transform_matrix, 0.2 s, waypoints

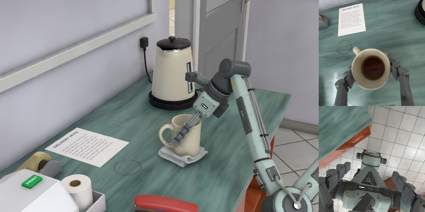R 332 27 330, 0 0 -100, 0 -100 0, 116. L 301 612 71, 37 39 -85, 72 -69 0, 77. Camera -591 962 614, 86 -27 -43, -30 -95 -1
right matrix: 1.000 0.000 0.000 0.332 0.000 -1.000 0.001 0.027 0.000 -0.001 -1.000 0.330; gripper: 0.116
left matrix: 0.586 0.721 0.369 0.301 0.610 -0.693 0.385 0.612 0.534 -0.001 -0.846 0.071; gripper: 0.077

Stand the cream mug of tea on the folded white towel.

right matrix: 1.000 0.000 0.000 0.332 0.000 -1.000 0.002 0.027 0.000 -0.002 -1.000 0.330
left matrix: 0.587 0.721 0.367 0.301 0.611 -0.692 0.383 0.612 0.531 0.000 -0.848 0.070; gripper: 0.061
